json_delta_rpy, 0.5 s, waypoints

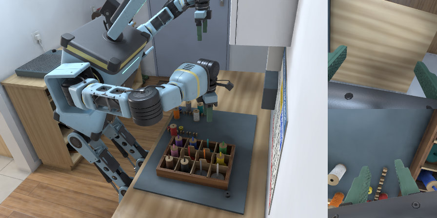R 512 -65 109, 1 -1 -100, 45 -89 1, 40. L 401 344 308, 0 0 -100, 0 100 0, 110. Base. Camera 700 -957 751, -33 77 -55, 94 33 -9

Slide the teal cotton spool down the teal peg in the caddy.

{"right": {"position": {"x": -68.4, "y": 149.2, "z": -21.4}, "rotation": {"roll": 0.4, "pitch": 0.3, "yaw": 0.1}}, "left": {"position": {"x": 0.0, "y": -0.2, "z": 0.1}}}
